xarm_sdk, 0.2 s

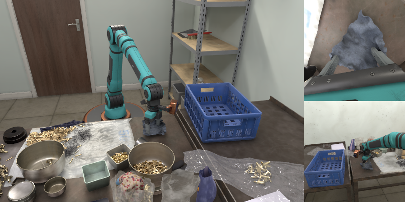R 730 193 784, 0 0 -100, -72 69 0, 100. Camera 1737 -24 1511, -86 18 -47, 20 98 1
arm.set_servo_cartesian([730.1, 193.2, 784.4, -179.9, -0.1, -134.0])
arm.set_gripper_position(770)

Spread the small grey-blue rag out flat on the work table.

arm.set_servo_cartesian([705.4, 200.4, 836.0, -179.8, -0.1, -133.9])
